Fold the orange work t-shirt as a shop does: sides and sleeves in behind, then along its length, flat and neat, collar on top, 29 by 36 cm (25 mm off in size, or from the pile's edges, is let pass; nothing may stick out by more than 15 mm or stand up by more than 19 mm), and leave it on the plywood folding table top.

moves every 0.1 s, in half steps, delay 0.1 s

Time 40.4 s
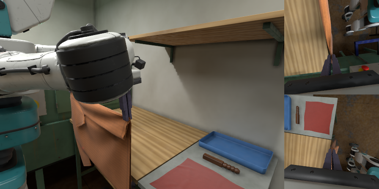C512 R482554383511599509427514434004e479504303 L378555499500600500426500433007e303489498

hold
hold
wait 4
R506504510 L506504510
R510508522499500503500 L510508522
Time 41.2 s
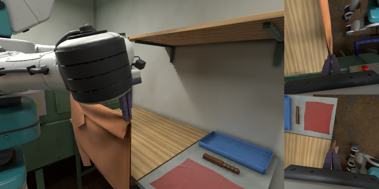C512 R483554383511599510426514434004e479504303 L378554499500600500426500433007e303489498

R514512529498500504500 L514512529
R518516531 L518516531
R520520532498500501500 L520520535
R521522534498500501500 L522522536
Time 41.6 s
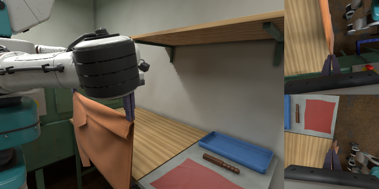C512 R486557389509599508426512434004e482504309 L381557504500600500426500433007e306489500

R524526535497500502500 L523526533
R525530532498500504500e511500533 L522530531
R523534528499500503500 L524534530
R524536526498500501500 L524536526
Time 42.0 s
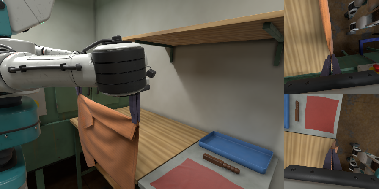C512 R491563396506600506426509433004e485504317 L386563512500600500426500433007e312489501

R523540521498500501500 L522538522
R522540519499500503500 L521540520500500500500
R520538514499500503500 L519538517
R518534511498500501500 L519536512
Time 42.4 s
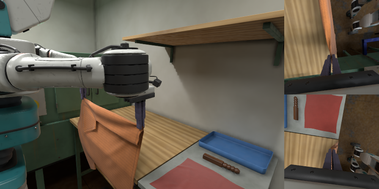C512 R496572401504600504426506433004e487507323 L391572517500600499426500433007e319491503

R514530508498500501500 L514530508
R510524506498500501500 L510524506
R506514503 L506514503
hold
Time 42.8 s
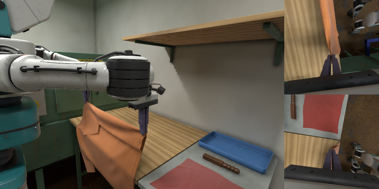C512 R499579404503600503426504433004e488509327 L394579519500600500426500433007e323493504

hold
hold
hold
B501500500
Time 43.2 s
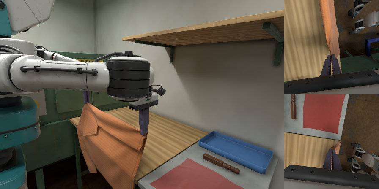C512 R499579404503600503426505433004e488510327 L395580519500600500426500433007e323493505

B507500500
B519500500
B532500500
B544500500
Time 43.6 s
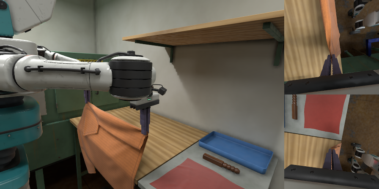C512 R500579405504600503426505433004e490510329 L396579520500600500426500433007e326493507

B553500501
B558500501
B560500500
B558500500
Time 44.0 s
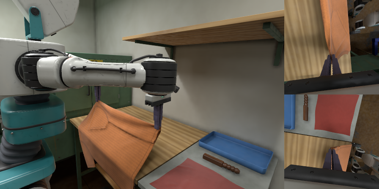C512 R518579421503600503426505433004e507510345 L414579537500600500426500433007e343493522

B554500500
B547500500
B538500500
B526500501
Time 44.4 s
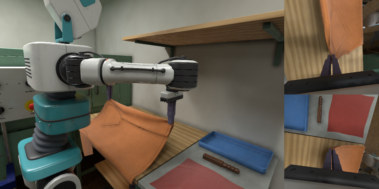C512 R537580438503600503426504433004e525510361 L432580554500600500426500433007e361493538

B513500500
hold
hold
hold
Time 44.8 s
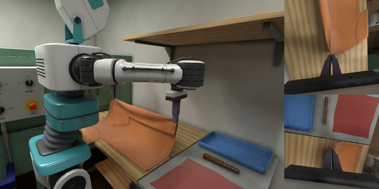C512 R542580443503600503426504433004e531510366 L438580558500600500426500433007e367493543

hold
hold
hold
hold
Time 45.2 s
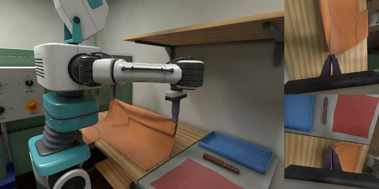C512 R542579443503600503426505433004e531510366 L437580558500600500426500433007e366493543

L500500500
hold
hold
hold
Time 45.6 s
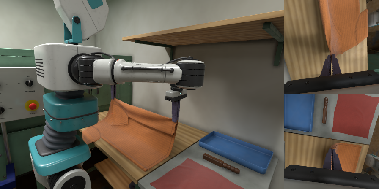C512 R542579443503600503426505433004e531510366 L438580558500600500426500433007e366493543

hold
hold
hold
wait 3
R507506505 L506506506502500499500
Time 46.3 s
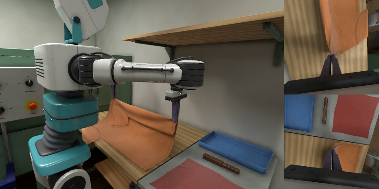C512 R542579443503600503426505433004e531510366 L438580558500600500426500433007e366493543

R513514511 L513514511
R518522515501500497500 L519520517503500498500
R522524519502500496500 L521524520502500496500
R526526522502500496500 L524526523502500496500
